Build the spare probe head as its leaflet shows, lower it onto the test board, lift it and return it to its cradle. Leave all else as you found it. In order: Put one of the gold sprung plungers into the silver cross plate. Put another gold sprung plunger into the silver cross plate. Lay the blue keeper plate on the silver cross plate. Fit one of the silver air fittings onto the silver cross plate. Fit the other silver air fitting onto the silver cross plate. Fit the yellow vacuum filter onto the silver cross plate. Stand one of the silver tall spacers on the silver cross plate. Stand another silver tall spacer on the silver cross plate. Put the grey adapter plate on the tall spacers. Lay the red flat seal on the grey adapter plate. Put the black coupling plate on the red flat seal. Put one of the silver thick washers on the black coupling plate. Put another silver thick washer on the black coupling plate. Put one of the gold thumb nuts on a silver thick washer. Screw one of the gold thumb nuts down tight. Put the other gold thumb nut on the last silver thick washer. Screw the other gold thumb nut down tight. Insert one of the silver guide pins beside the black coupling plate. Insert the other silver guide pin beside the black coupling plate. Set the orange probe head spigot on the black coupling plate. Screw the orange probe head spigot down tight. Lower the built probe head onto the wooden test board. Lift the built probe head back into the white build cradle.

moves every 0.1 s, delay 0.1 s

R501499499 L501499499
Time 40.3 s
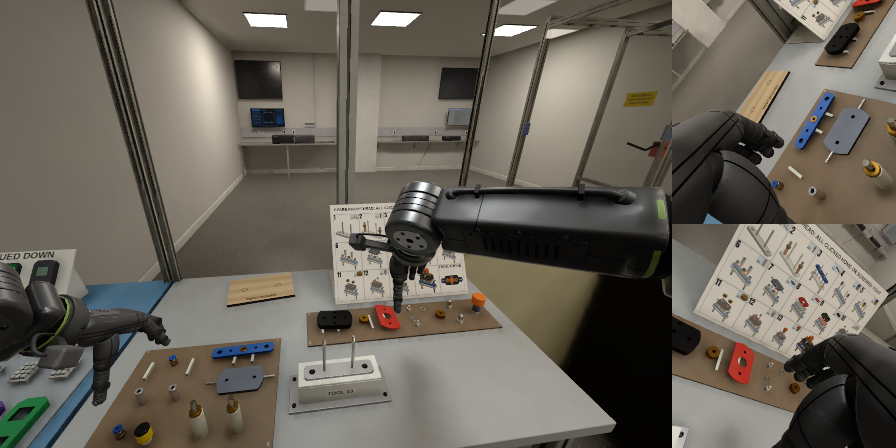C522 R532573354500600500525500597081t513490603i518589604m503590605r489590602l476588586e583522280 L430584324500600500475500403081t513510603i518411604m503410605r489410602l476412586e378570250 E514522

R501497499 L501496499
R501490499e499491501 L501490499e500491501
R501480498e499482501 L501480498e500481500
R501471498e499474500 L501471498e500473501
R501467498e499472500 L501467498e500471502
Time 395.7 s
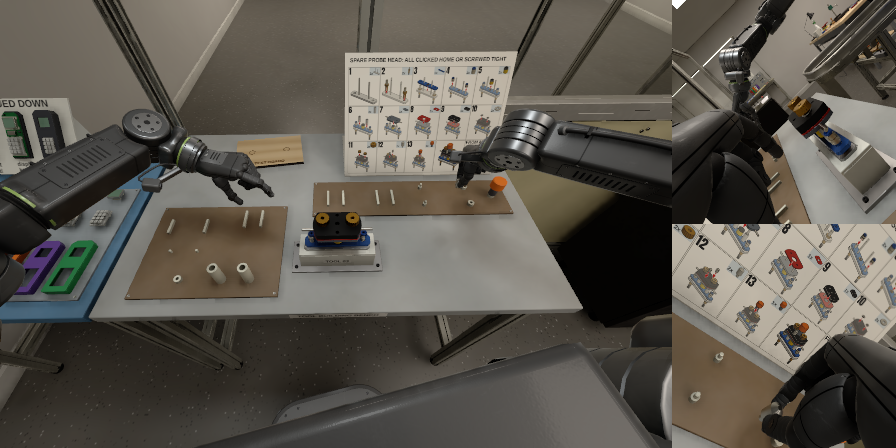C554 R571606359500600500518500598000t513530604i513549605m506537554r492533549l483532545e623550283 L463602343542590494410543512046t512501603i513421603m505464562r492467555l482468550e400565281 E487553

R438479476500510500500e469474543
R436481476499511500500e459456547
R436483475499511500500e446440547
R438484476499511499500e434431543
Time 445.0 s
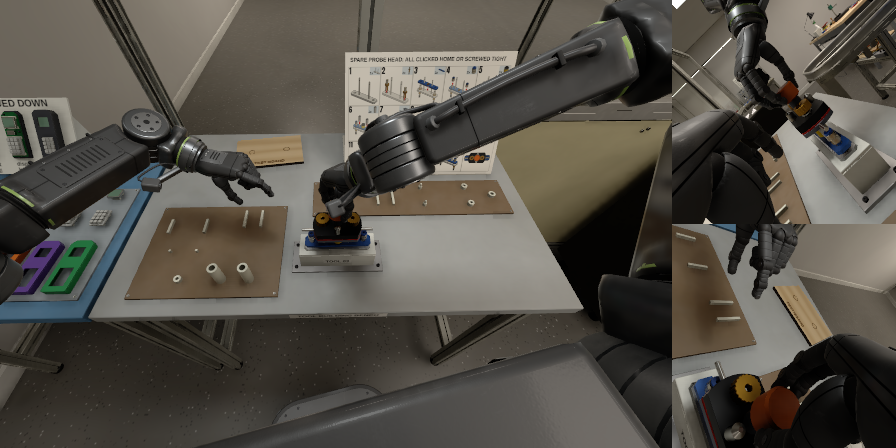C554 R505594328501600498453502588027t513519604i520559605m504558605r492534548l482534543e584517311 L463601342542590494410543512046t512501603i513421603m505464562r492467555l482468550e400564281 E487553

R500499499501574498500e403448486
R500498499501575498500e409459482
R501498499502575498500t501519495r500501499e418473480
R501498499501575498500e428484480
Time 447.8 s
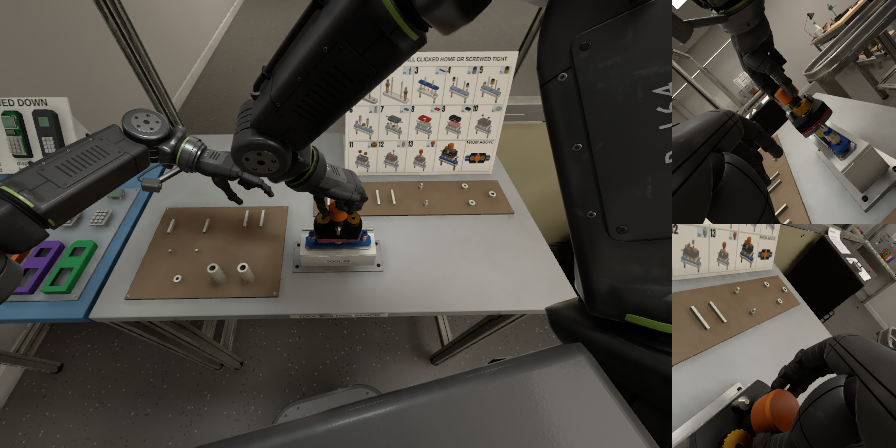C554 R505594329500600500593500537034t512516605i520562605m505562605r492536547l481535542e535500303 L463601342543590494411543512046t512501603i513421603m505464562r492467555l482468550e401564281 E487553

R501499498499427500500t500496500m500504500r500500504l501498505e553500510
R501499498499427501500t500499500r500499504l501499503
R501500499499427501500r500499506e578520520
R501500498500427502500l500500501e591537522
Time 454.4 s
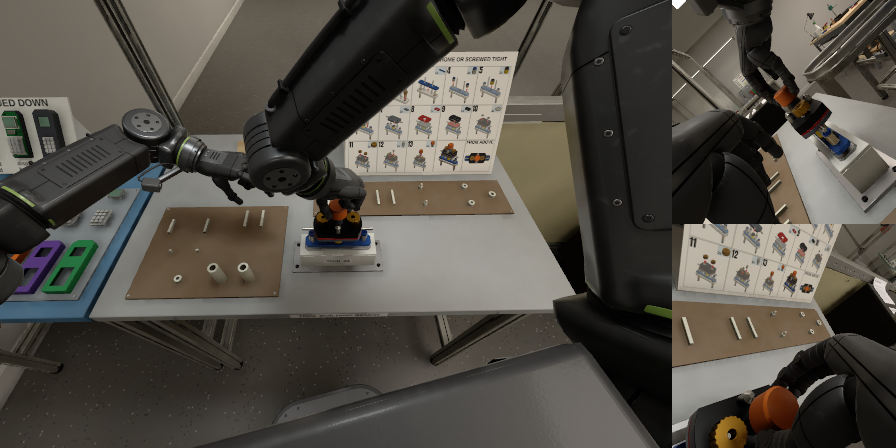C554 R505594329500600500587500549027t512519604i520559605m505558605r492536547l482535543e541500305 L463601343543590494411543512046t512501603i513421603m505464562r492467555l482468550e401564281 E487553

R500499498499558500500t503519495e472508497
R500499498499541500500t503520494i499489497m500492497
R500498498500524500500t503521494m500492497e486502496
hold
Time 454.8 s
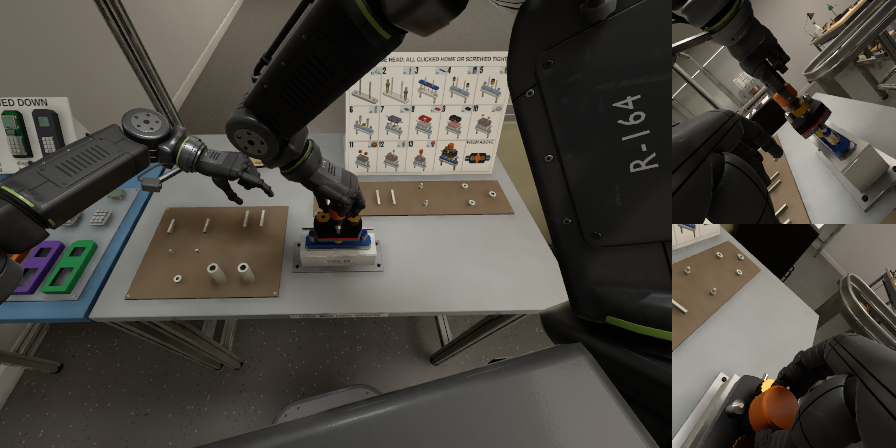C554 R505594329500600500599500490027t513519604i520559605m505558605r492536547l482535543e531502303 L463601342543590494411543512046t512501603i513421603m505464562r492467555l482468550e401564281 E487553

Rt503518496i498491498m500493498
Rt502514496i499492498m500494498
Rt502514497
Rt502513497i499492498m500495498
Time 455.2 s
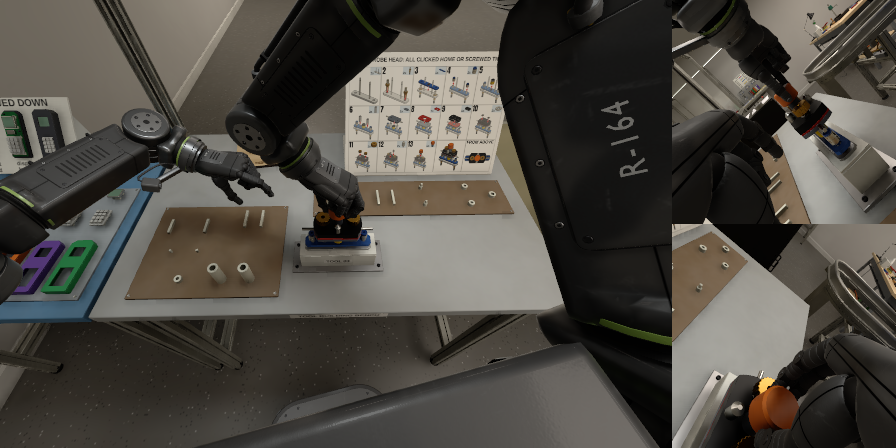C554 R505594329500600500599500484027t513519604i520559605m505558605r492536547l482535543e530502302 L463601342543590494411543512046t512501603i513421603m505464562r492467555l482468550e401564281 E487553

hold
R502499498
hold
Rt502514497m500494498
Rt502515496
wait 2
R502499499500497500500t501508499i499496499m500497499
R502499499500493500500t500499500i500499500m500499500e504502504
R502499499500483500500i500501500m500501500e510503507
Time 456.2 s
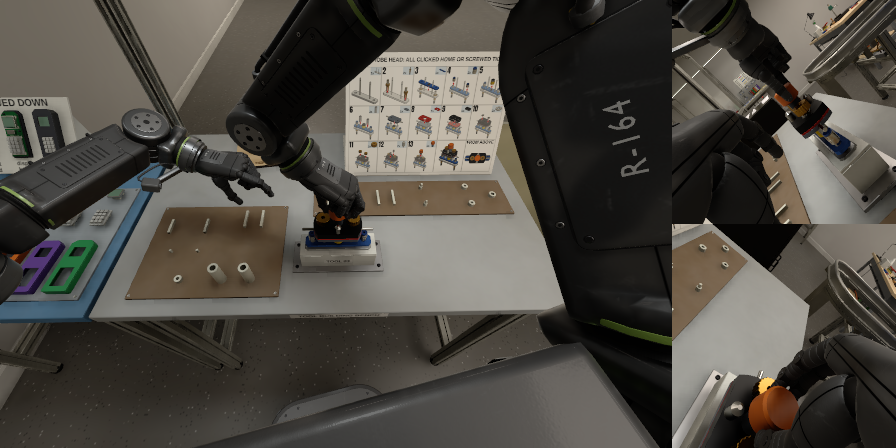C554 R505594328500600500599500485028t513519604i520559605m505558605r492536547l482535543e530502302 L463601342543590494411543512046t512501603i513421603m505464562r492467555l482468550e401564281 E487553

R502500499500472500500t500499500i500502500m500502500e516502508
R501500500500456500500t500499500i500503500m500503500
R501500500500442500500t500498500i500503500m500503500
R501499499500432501500t499495500i500505500m500506500r500499503l500499502
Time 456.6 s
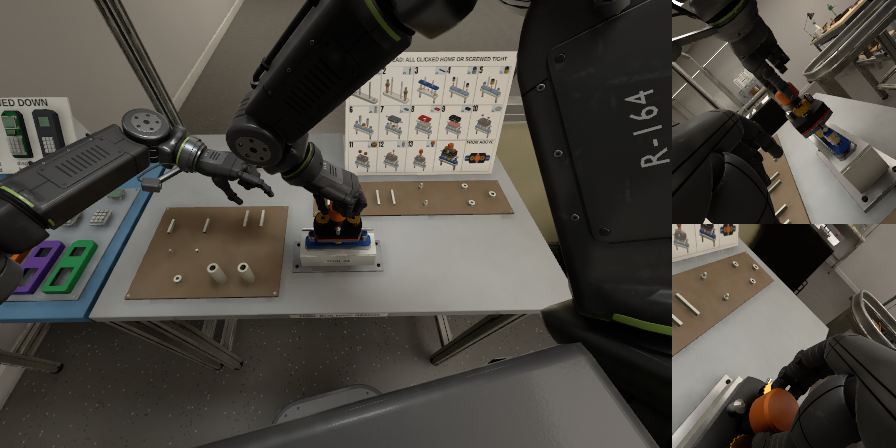C554 R505594328500600500599500511032t513516605i520561605m505560605r492536547l482535543e534502304 L463601342543590494411543512046t512501603i513421603m505464562r492467555l482468550e401564281 E487553

R501499498499428500500l501498503e534487497
R501499497499427500500m501504500r500498506l500498505e552499510
R501499498500427500500t500499500r500500503l500499502
R501500498500427501500t500501500r500500503l500500501e577519519
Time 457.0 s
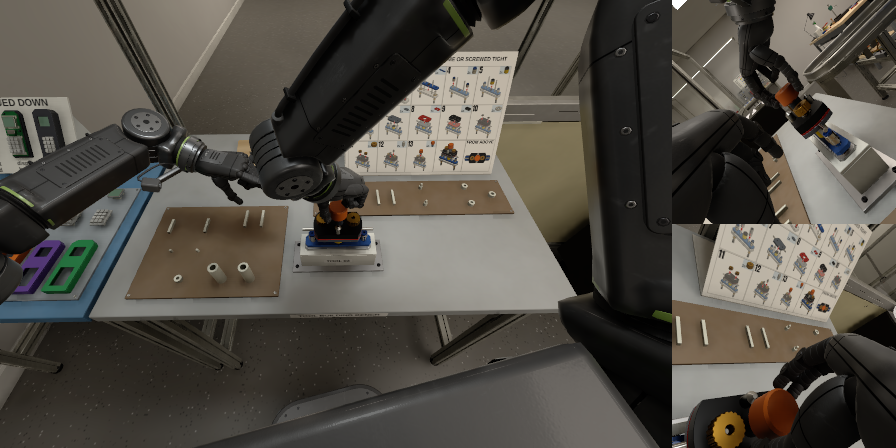C554 R505594329501600499563500578042t512511605i520566605m505566605r492535550l482533546e544497303 L463601343543590494411543512046t512501603i513421603m505464562r492467555l482468550e401564281 E487553

R500500498500426502500r500500502l501500501e592537522
R500499498500427502500l500500502e604558522
R502499499500427502500r500500502e601567513
R503500500500428501500r500500501e588566502
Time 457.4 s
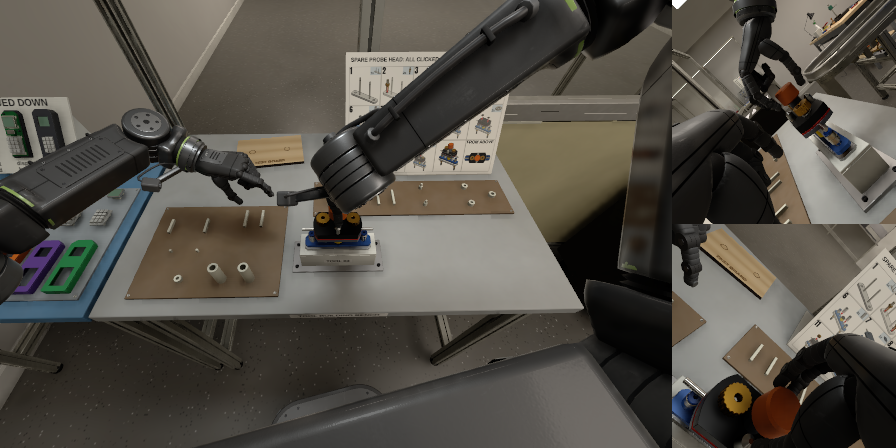C554 R504594328501600498486502599042t512512605i520566605m506566605r492535554l482533548e570506309 L463601343543590494411543512046t512501603i513421603m505464562r492467555l482468550e401564281 E487553

R504500500500428501500l501500501e568553493
R503500501500431501500r500499501l501500501e544534491
R501499501500434503500e527529495
R499498502500436503500e516540504
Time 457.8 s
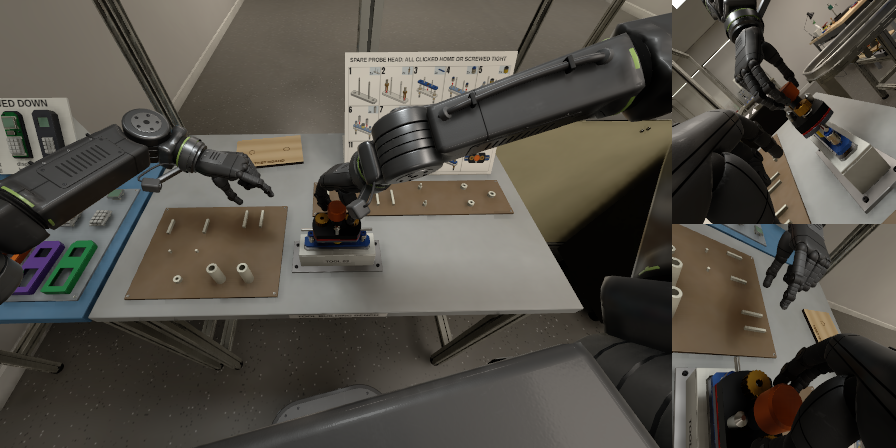C554 R505594328503600498419503558042t513512605i520566605m506566605r492534555l482533549e593524309 L463601342542590494410543512046t512501603i513421603m505464562r492467555l482468550e400565281 E487553

R498498502499435503500
R500499501499432503500
R500499499498429503500
R499499498497427502500e463524526
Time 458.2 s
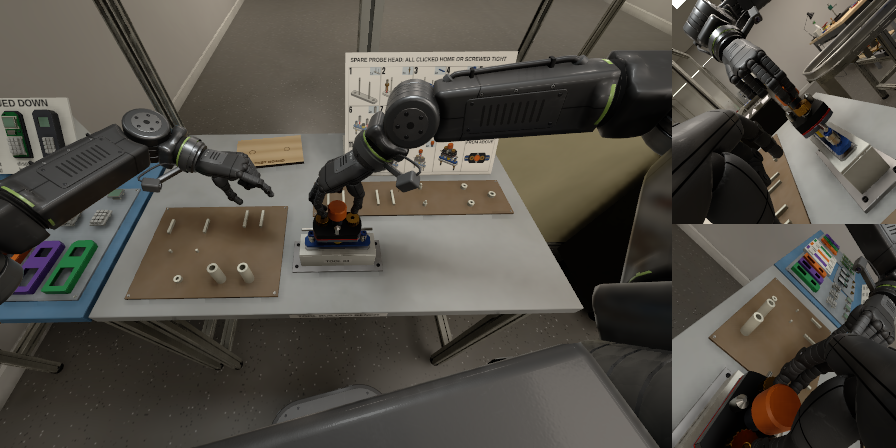C554 R505594329503600501401503490042t513512605i520566605m506566605r492534555l482533550e596536311 L463601343542590494410543512046t512501603i513421603m505464562r492467555l482468550e400565281 E487553

R498499497497426502500e452514527
R498499497497427501500e442495525
R497499496498428501500e430458516
R498499497498434500500e413423502
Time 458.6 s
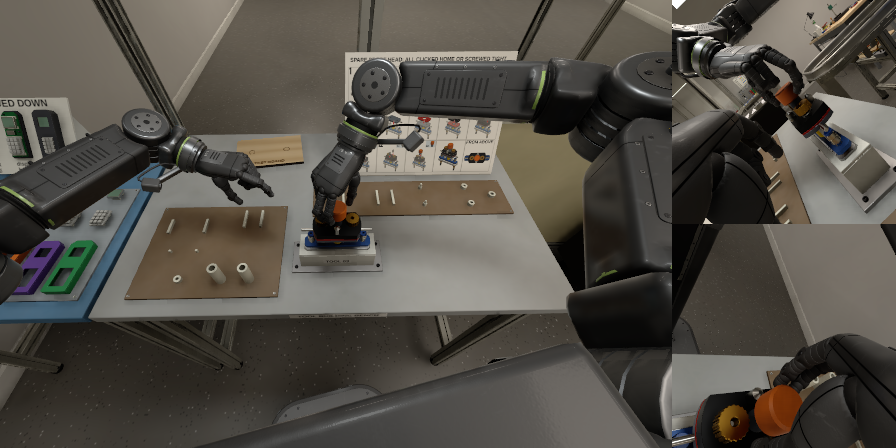C554 R505594329500600501439501421042t513512605i520566605m506566605r492534555l482533550e584541319 L463601342542590494410543512046t512501603i513421603m505464562r492467555l482468550e400564281 E487553

R499498498499444500500e405410487
R501496501500459499500e414425477
R502496502501477500500e442454480
hold
